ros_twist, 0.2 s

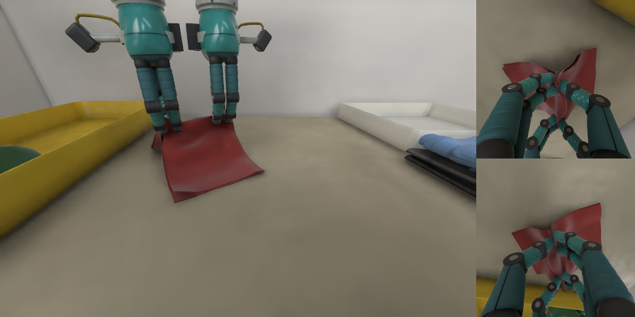R 499 31 77, 0 0 -100, -96 -29 0, 0, tips 0 -11 146, 12 4 146, -12 7 146. L 462 115 73, 3 -3 -100, 94 34 2, 1, tips 0 12 144, 12 -10 145, -12 -3 146. Base. Head 0 29. Camera 187 0 157, 88 0 -48, 0 -100 0

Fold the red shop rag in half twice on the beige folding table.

right_twist: {linear: {x: 0.000, y: -0.005, z: 0.090}, angular: {x: 0.00, y: 0.00, z: 0.00}}
right_gripper: {position: 0.000}
right_thumb: {thumb_x: 0.000, thumb_y: 0.000, thumb_z: 0.000}
right_index: {index_x: 0.000, index_y: 0.000, index_z: 0.000}
right_middle: {middle_x: 0.000, middle_y: 0.000, middle_z: 0.000}
left_twist: {linear: {x: 0.002, y: 0.003, z: 0.087}, angular: {x: 0.04, y: 0.04, z: 0.00}}
left_gripper: {position: 0.000}
left_thumb: {thumb_x: 0.000, thumb_y: 0.000, thumb_z: 0.000}
left_index: {index_x: 0.000, index_y: 0.000, index_z: 0.000}
left_middle: {middle_x: 0.000, middle_y: 0.000, middle_z: 0.000}
cmd_vel: {linear: {x: 0.000, y: 0.000}, angular: {z: 0.00}}
head: {pan: 0.00, tilt: 0.00}
